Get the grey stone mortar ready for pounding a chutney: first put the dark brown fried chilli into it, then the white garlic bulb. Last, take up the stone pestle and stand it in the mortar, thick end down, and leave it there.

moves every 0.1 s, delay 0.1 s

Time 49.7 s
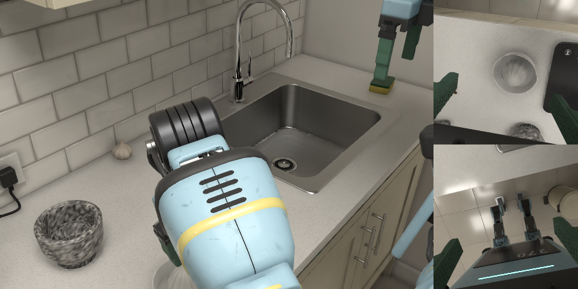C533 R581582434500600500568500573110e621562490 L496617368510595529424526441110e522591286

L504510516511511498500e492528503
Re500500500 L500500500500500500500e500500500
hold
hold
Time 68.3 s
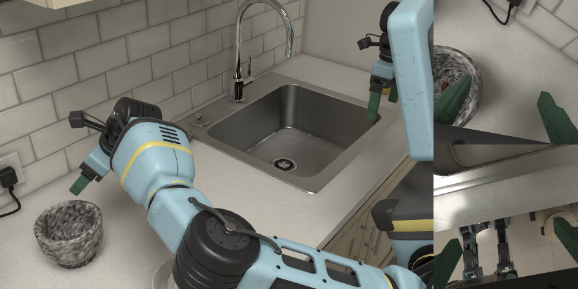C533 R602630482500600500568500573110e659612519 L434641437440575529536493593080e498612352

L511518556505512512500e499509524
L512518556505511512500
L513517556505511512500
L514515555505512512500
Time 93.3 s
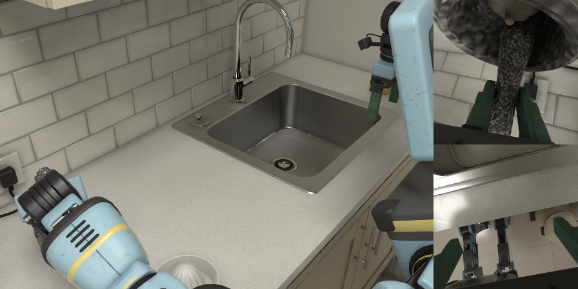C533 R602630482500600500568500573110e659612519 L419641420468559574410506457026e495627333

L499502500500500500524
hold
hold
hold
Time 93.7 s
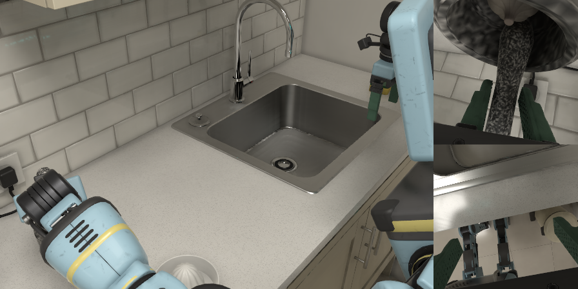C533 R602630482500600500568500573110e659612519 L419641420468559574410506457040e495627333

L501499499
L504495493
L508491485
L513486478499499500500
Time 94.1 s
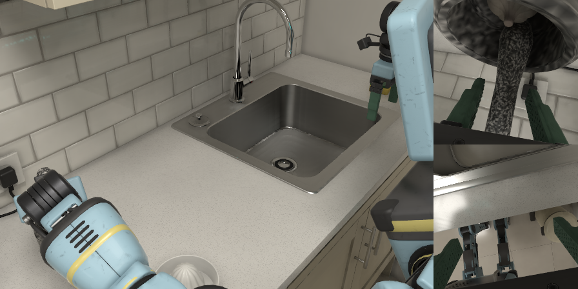C533 R602630482500600500568500573110e659612519 L420640418468559574410506457050e496627330

L518483476496498499500
L529481481491495496500
L538481487486491492500
L542483491483489491500e504486499
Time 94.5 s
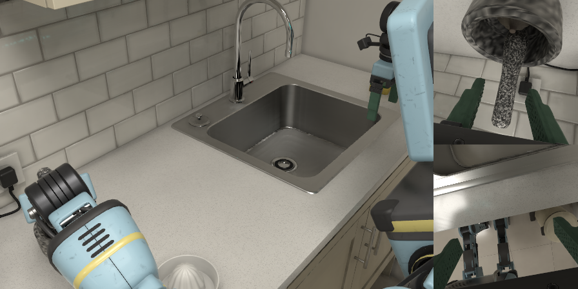C533 R602630482500600500568500573110e659612519 L430633409466567566413505451050e499623321

L540486493482489492500e499489509
L531490495485491493500e497493513
L521493498490494495500e498493511
L511497500494497497500
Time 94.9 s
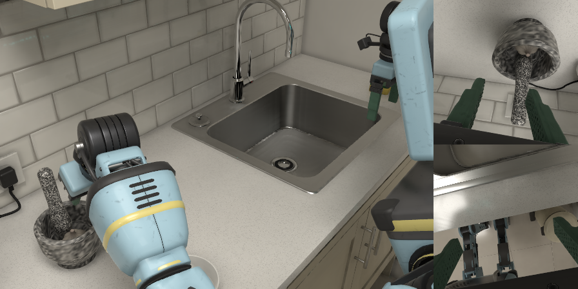C533 R602630482500600500568500573110e659612519 L444627406465582546421501439050e499620324

L504499500
hold
hold
hold
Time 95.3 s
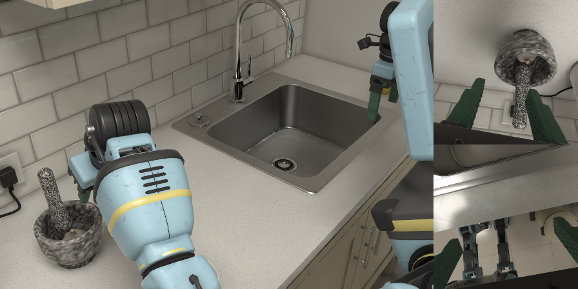C533 R602630482500600500568500573110e659612519 L447626405466585540423499436050e499618325

hold
hold
hold
hold
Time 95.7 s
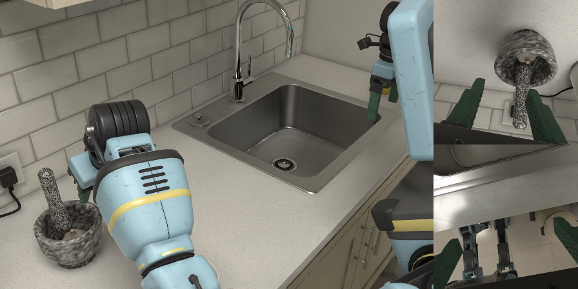C533 R602630482500600500568500573110e659612519 L447626405466585540423499436050e499618325

hold
hold
hold
hold
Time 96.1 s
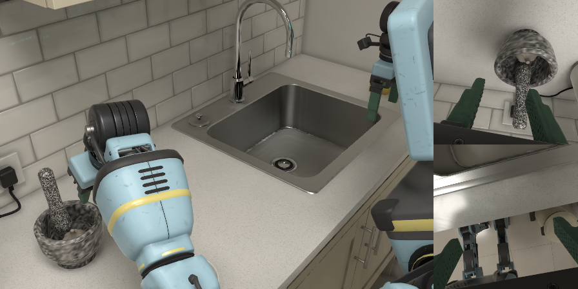C533 R602630482500600500568500573110e659612519 L447626405466585540423499436050e499618325

done
